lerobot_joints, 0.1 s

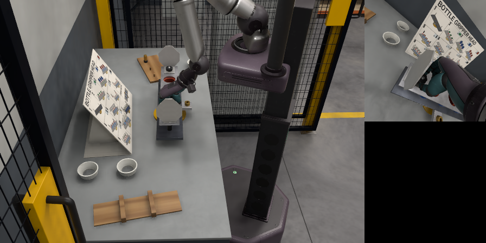R joints -23 55 26 136 35 -55 -21, 309 229 148, 0 -1 -100, 94 34 0, 13, tips 15 28 124, 16 66 125, 7 45 62, -10 43 56, -22 42 51. Torso joints 864. Base. Camera -147 1282 1033, 27 -72 -63, -93 -36 0
{"j1.pos": -23.2, "j2.pos": 55.4, "j3.pos": 26.1, "j4.pos": 136.4, "j5.pos": 35.4, "j6.pos": -55.0, "j7.pos": -21.2, "grip.pos": 13, "thumb_x.pos": 14.9, "thumb_y.pos": 27.7, "thumb_z.pos": 123.8, "index_x.pos": 15.7, "index_y.pos": 65.6, "index_z.pos": 125.2, "middle_x.pos": 6.6, "middle_y.pos": 45.3, "middle_z.pos": 62.4, "ring_x.pos": -10.4, "ring_y.pos": 43.4, "ring_z.pos": 55.5, "little_x.pos": -22.1, "little_y.pos": 42.2, "little_z.pos": 50.7, "t1.pos": 863.6, "forward.pos": 0.0, "left.pos": 0.0, "turn_left.pos": 0.0}

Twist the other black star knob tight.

{"j1.pos": -23.4, "j2.pos": 55.4, "j3.pos": 26.3, "j4.pos": 136.2, "j5.pos": 36.1, "j6.pos": -55.0, "j7.pos": -21.2, "grip.pos": 1, "thumb_x.pos": 29.0, "thumb_y.pos": 62.6, "thumb_z.pos": 107.7, "index_x.pos": 20.9, "index_y.pos": 33.3, "index_z.pos": 111.0, "middle_x.pos": 6.5, "middle_y.pos": 44.5, "middle_z.pos": 63.1, "ring_x.pos": -10.7, "ring_y.pos": 43.7, "ring_z.pos": 55.4, "little_x.pos": -21.6, "little_y.pos": 42.2, "little_z.pos": 50.6, "t1.pos": 863.6, "forward.pos": -0.1, "left.pos": -0.1, "turn_left.pos": 0.0}
